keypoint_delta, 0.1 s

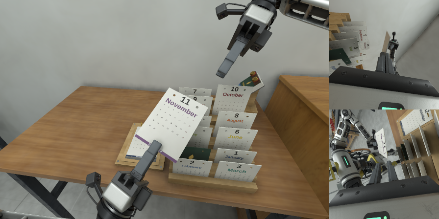R 136 136 334, -53 71 -46, 19 63 75, 18. L -20 267 218, 54 -46 71, -7 -86 -50, 1. Base. Head -21 37. Camera 475, 0 60 80, 100 0 0

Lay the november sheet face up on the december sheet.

R510499512532539520533527528 L491514482477537536475532526 B500500500 E501500
